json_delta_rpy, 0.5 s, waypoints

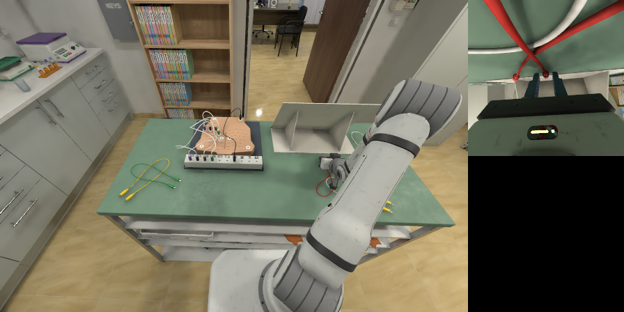R 591 -296 16, 82 -7 -57, 9 100 0, 26. Base. Head 0 48. Camera 2 150 690, 67 0 -74, 0 -100 0

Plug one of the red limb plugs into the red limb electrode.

{"arm": {"position": {"x": -0.1, "y": 0.3, "z": -1.5}, "grip": 0.00}, "base": {"forward": 0.2, "left": 0.0, "turn_left": 0.0}}
